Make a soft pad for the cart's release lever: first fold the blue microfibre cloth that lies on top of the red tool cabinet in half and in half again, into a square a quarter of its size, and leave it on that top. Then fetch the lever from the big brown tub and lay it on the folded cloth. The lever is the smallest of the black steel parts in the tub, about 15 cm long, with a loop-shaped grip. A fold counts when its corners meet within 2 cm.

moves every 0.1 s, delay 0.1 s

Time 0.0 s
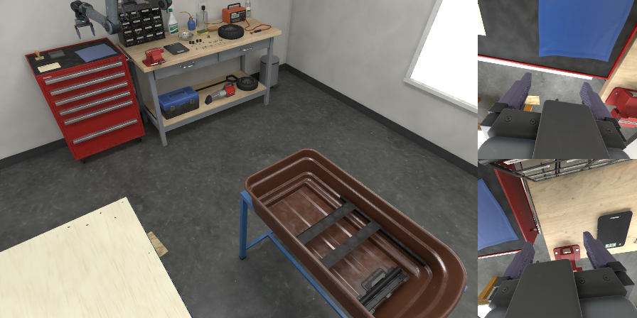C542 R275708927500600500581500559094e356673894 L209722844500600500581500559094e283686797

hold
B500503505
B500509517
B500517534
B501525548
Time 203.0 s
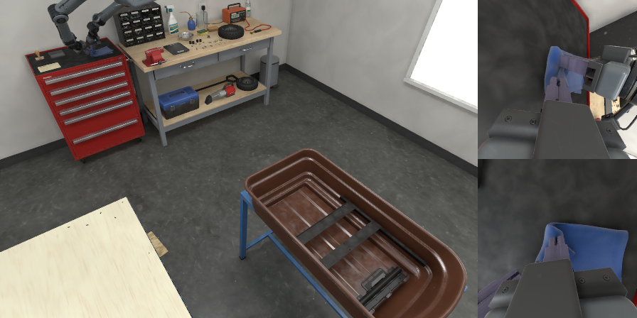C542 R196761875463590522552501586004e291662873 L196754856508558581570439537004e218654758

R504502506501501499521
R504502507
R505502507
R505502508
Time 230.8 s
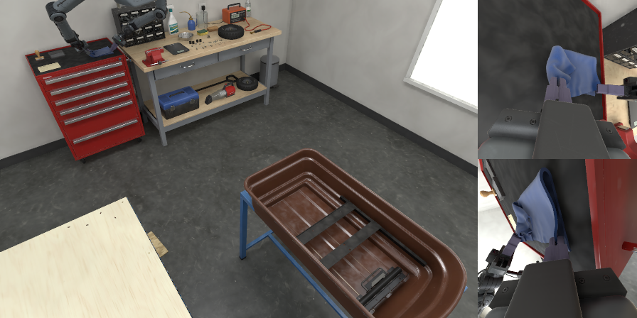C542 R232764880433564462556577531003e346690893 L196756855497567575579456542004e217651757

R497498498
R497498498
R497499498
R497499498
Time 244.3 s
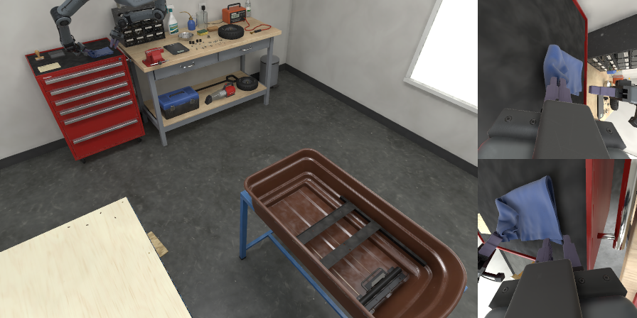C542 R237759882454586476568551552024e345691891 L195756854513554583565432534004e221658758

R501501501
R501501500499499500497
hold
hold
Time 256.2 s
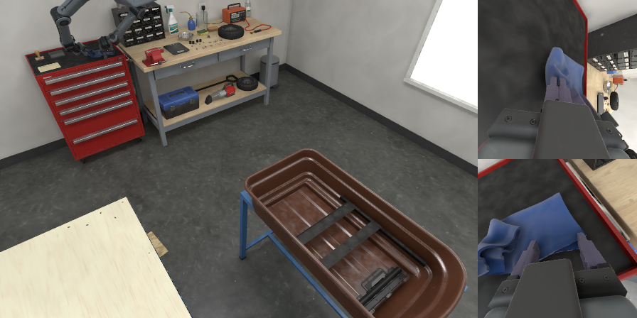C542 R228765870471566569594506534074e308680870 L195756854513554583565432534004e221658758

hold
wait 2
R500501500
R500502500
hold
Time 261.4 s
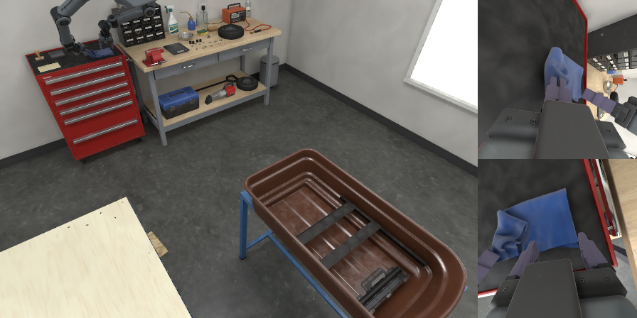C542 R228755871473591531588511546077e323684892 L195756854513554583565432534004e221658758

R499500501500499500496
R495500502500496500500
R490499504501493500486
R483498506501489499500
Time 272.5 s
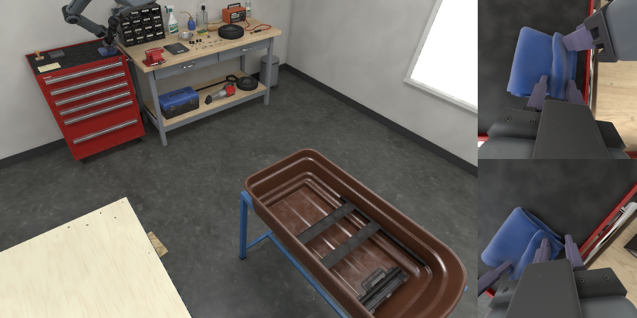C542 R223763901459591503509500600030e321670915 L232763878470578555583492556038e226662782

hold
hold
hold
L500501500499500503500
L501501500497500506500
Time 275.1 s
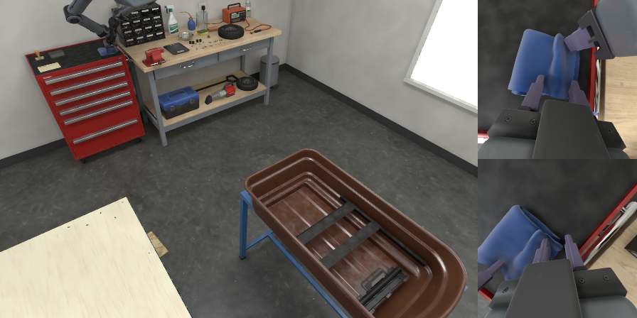C542 R223764902459591503509500600030e321671914 L232763877463578551583503556049e227663784

L496500497
L496500497
L496500497
L495500497e497496500
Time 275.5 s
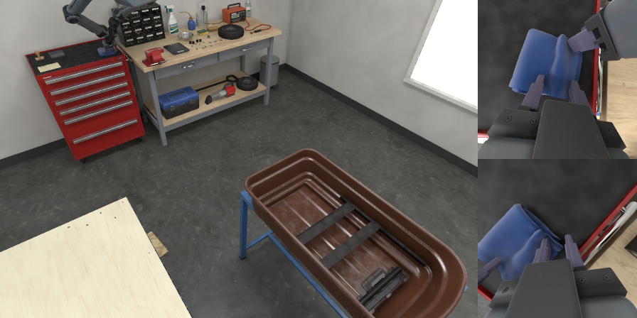C542 R223764902459591503509500600030e321671914 L230763876463578551583503556049e227662783

L496500497
L497500498
L499501498
hold
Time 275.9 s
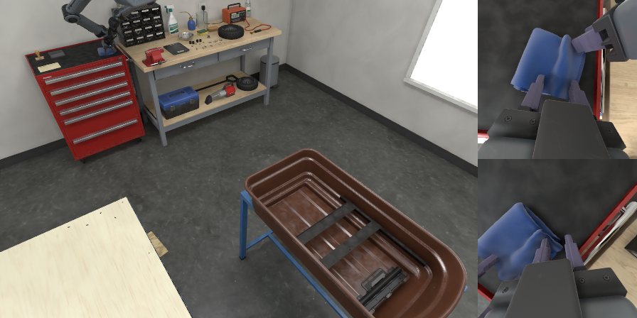C542 R223764902459591503509500600030e321671914 L228763875463578551583503556049e226661783

hold
R500501500 L500495500
L499489500501500498500
R500501499 L497483501502500496500
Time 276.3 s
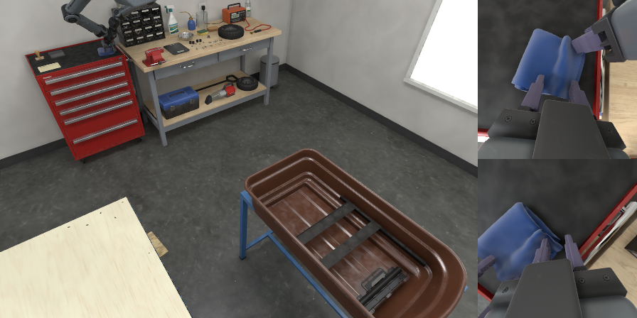C542 R223765902459591503509500600030e321671914 L229761875463578551583503555049e225661782

L494480503503500495490
R500502500 L487484507503501493482
L481492510502501492465e493491498
L477496513502501492500e496492504
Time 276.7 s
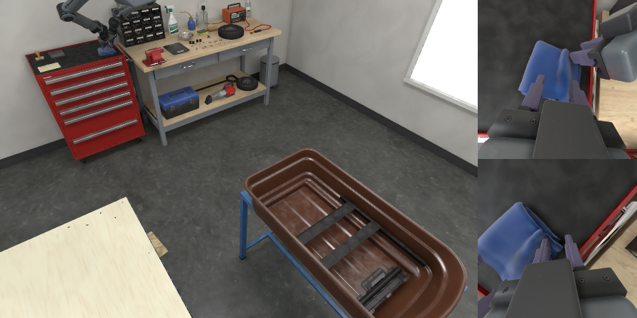C542 R223765902459591503509500600030e321671914 L224754877471579555583493555049e222657777

L476499515502501491460e499495506
L477502514502501492468e501498508
L480503515502501493500e502500511
L485506514501501494500e505502514
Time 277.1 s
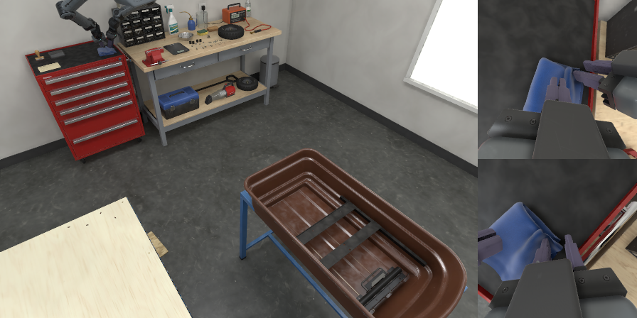C542 R223765902459591503509500600030e320671914 L215754882480580557583482554003e221655780

L488507513501501496500
L493507509500501498500
L496506506500500499500
hold
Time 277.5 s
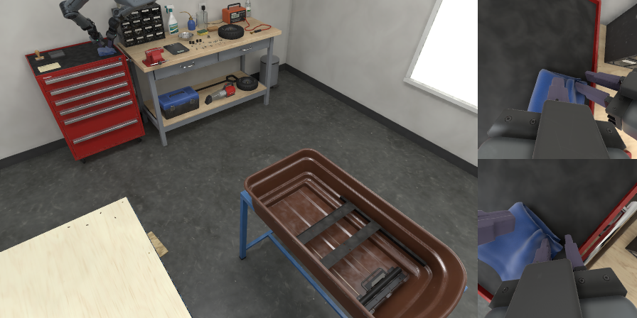C542 R223765902459591503509500600030e320671914 L209757888486580558582476552000e223656786

hold
hold
hold
L500505501500500499500
L501510502500500498500
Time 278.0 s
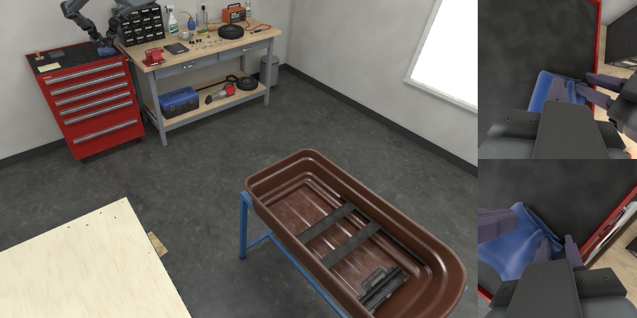C542 R223765902459591503509500600030e321671914 L209758888486580559582476552000e224657787

L501512502501500498500
R500501500 L499511501
L497507498501500499500
L496502497
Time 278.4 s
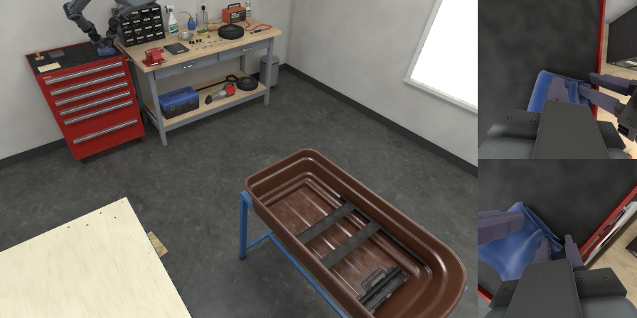C542 R223765902459591503509500600030e320671914 L209762889488580559581473552000e227660790

L494500497
L495500497
L495500497
L495500497
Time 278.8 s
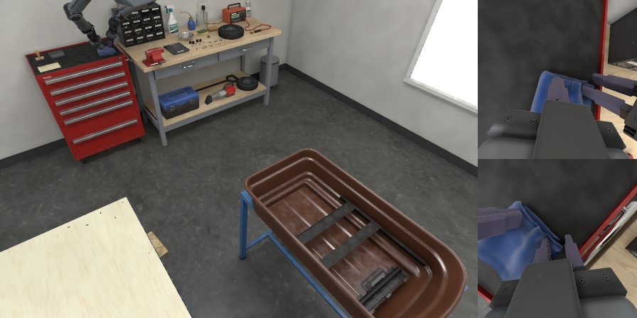C542 R223765902459591503509500600030e320671914 L207763888489579560581472552000e227660789

hold
hold
hold
L499501499
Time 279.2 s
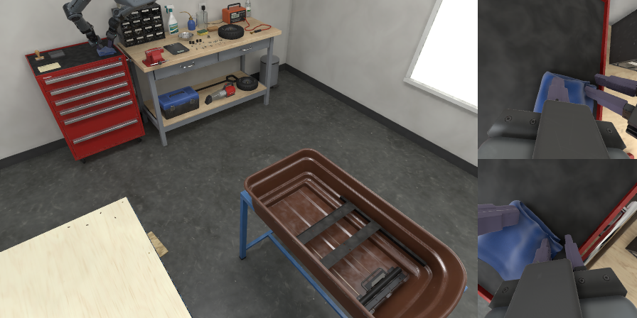C542 R223765902459591503509500600030e320671914 L206763887489579560581472552000e227660788

L498500498
L498493496499500501500
L500486496500500502510
L505482496500500503507e488488486
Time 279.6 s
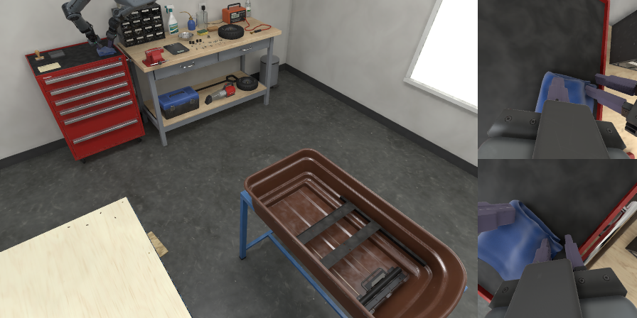C542 R223765902459591503509500600030e320671914 L205761886488579560581473552000e225659787

L513482494499499505518e488488487
R500501500 L523487493499499509500e492494488
L533495491498500511533e498501491
L538499490498500512500e502505496
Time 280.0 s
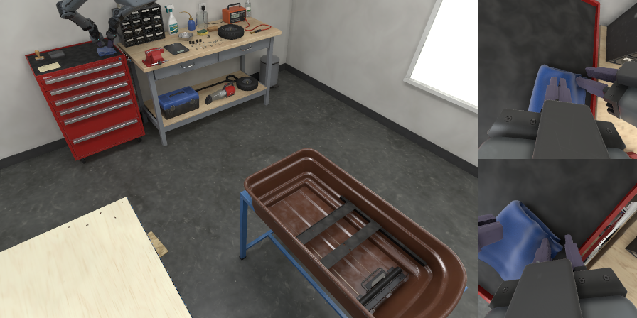C542 R223765902459591503509500600030e320671914 L213754883479579558583483553012e221655781

L536500490498499513520e505507502
L534503492497499513500e508508508
L530506496496500512500
L525508500495500511500
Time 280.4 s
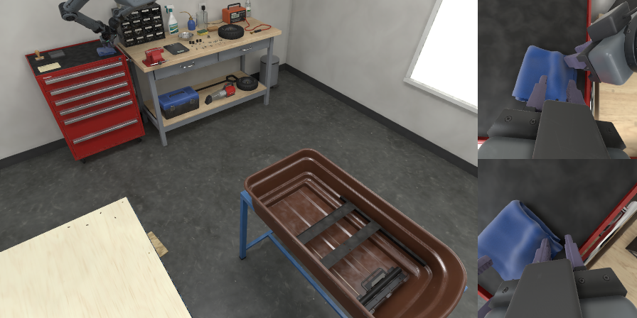C542 R223765902459591503509500600030e320671914 L228755880464576555584502554039e223658782

L521509502495500511500
L517508503496500509500
L512506502497500507500
L506504500498500504500
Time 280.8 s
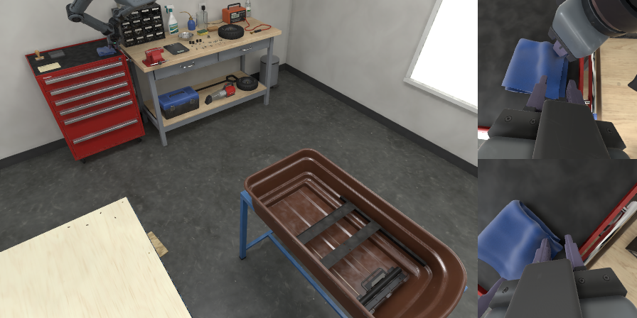C542 R223765902459591503509500600030e320671913 L237758881453573549583518553039e229662790

L502501500
hold
hold
R500500500502500500500 L501503500500500501500
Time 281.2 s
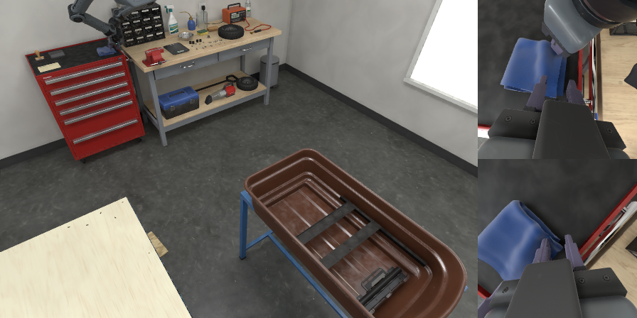C542 R223765902459591503509500600030e320671914 L238759881451573548582520553039e231663792

R500499500504500499500 L501507500499500502500
R501499499506500499500 L501510500498500503500
R500499499507500499500 L500512500498500503500
R500499499506500499500 L501510501498500503500
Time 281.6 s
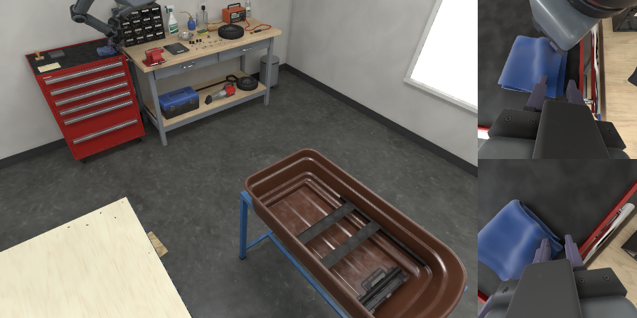C542 R223765902460591509509494599030e320671913 L238762881449572547582524552039e233664793

R500499500505500500500 L501507500
R500499500 L501504500499500501500
R500500500
L500500500
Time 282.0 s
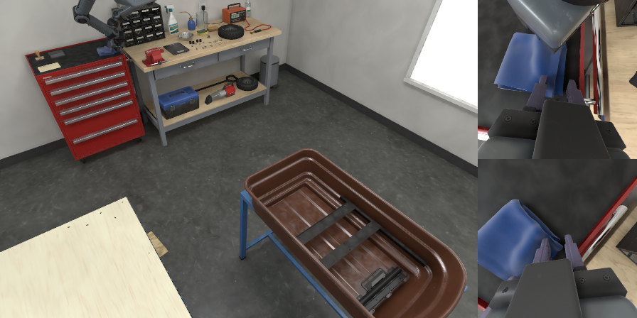C542 R223764901460591515509488599030e320671913 L238765881447571546581527552039e236666795

hold
R500500500500500500493 L500500500500500500491
L499500499
R500501499500500500485 L499500499500500500481
R500501498 L498500498
R500501497500500500479 L497499498500500500490
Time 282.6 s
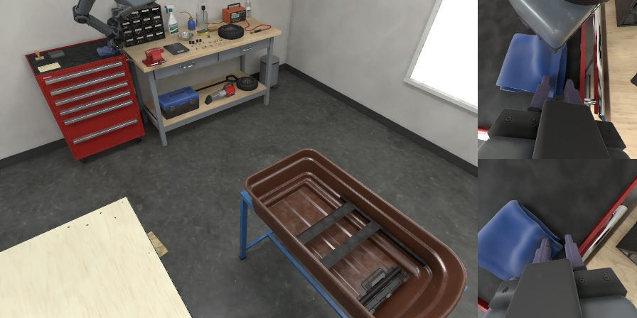C542 R223764901460591514509488599030e320671913 L238765881447571546581528552024e236666795

R500500497 L496498497500500500490
R500500497500500500495 L496498497500500500493e495495500
R500500496 L496498498500500500495
R499500497 L496498498
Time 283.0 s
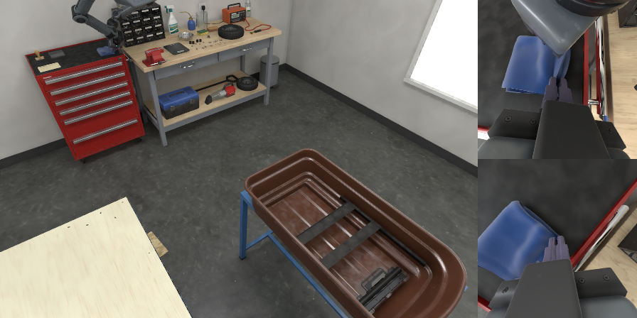C542 R223764900460591514509488599004e320671912 L236764880446571546581528552007e234665795

hold
R499500498 L497499499
R500500499
hold
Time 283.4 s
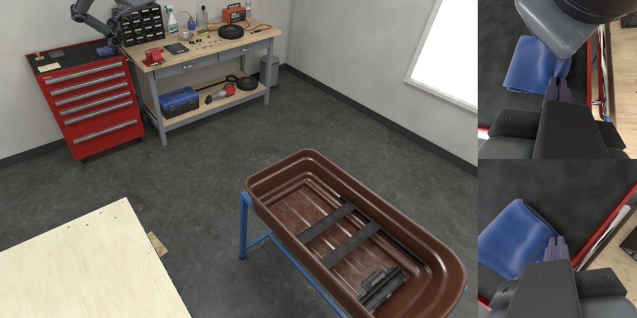C542 R223764899460591514509488599003e319671912 L235763879447571546581528552006e233664794

hold
R500499500 L500498499
R500498500 L499497499
R500496500 L499495500
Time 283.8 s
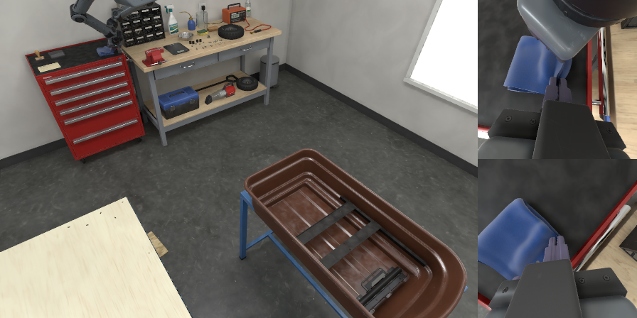C542 R223764899460591514509488599003e319671912 L235763879447571546581528552006e232664794

R499494500 L500494500
R499494499 L500495500
R499495499 L499496499
hold
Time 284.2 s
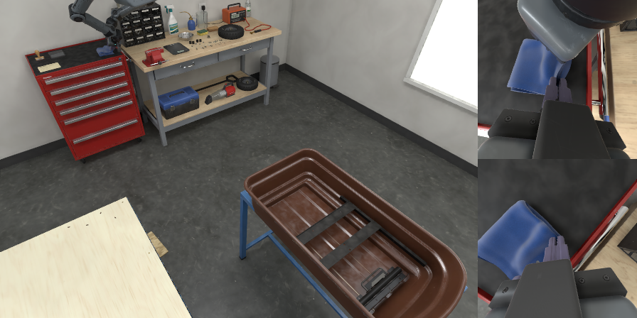C542 R222761898460591514509488599003e320671913 L234760879447571546581528552006e231663793

hold
L500500500
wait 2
L500502500
L501505501
L501506501
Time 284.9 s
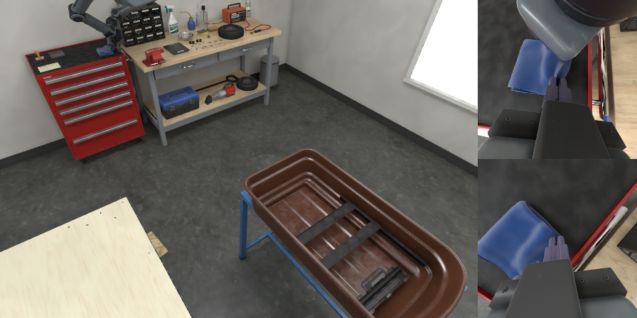C542 R222761898460591514509488599003e320671913 L234760879446571546581528552006e231663793

L502506500
L501505500
L500504500500500500508
L500502501
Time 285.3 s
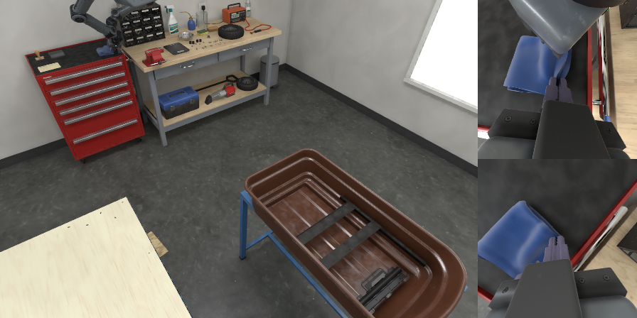C542 R222761898460591514509488599003e320671913 L235763879447571546581528552006e232664794

L500501501500500500517
L501501501
L502501501
L503501501
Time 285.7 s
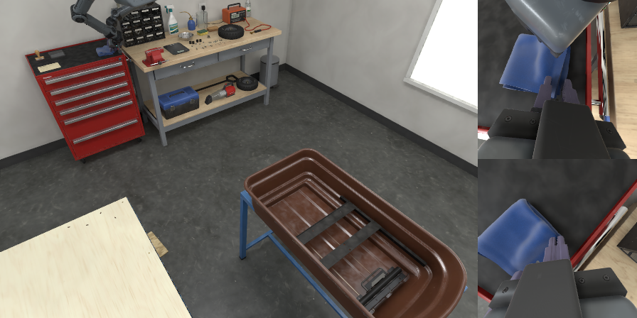C542 R222761898460591514509488599003e320671913 L235764879447571546581528552023e233664794

L503501502
hold
L502500501
hold
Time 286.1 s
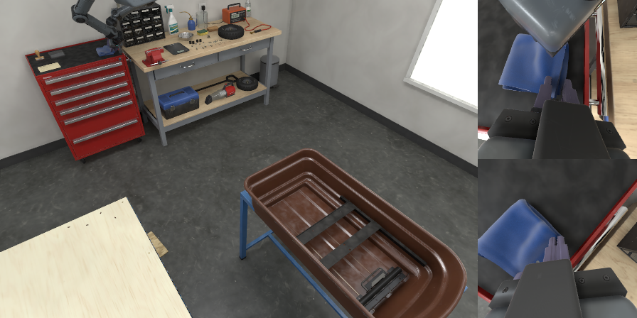C542 R222761898460591514509488599003e320671913 L236764880446571546581528552023e234665795

hold
hold
L501500500502500497500
L500500500504500494500
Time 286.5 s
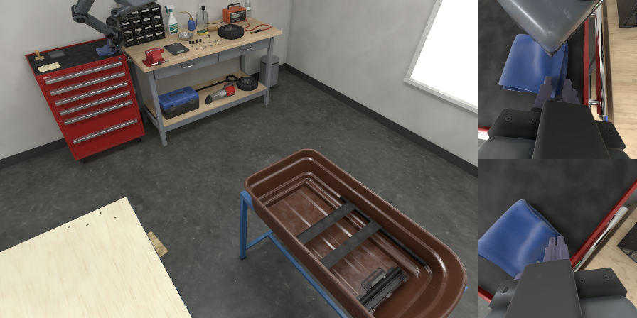C542 R222761899460591514509488599003e320671913 L236764880447571546581527552023e234665795

L499499499506500491500
L499498499507500488500e488494487
L499498499506501490500
L499499500505501493500
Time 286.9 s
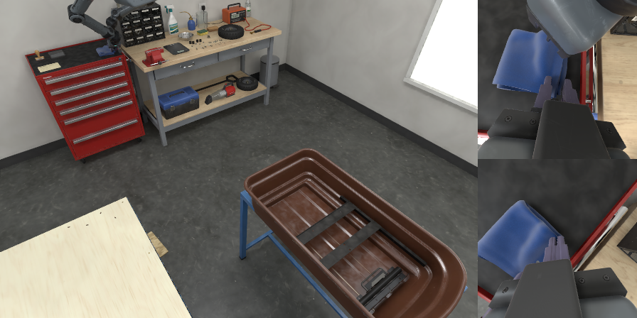C542 R222761898460591514509488599003e320671913 L236763880456573552583512554023e230664790

L500500500503500496500
hold
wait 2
L500499500
L500498500500500499493
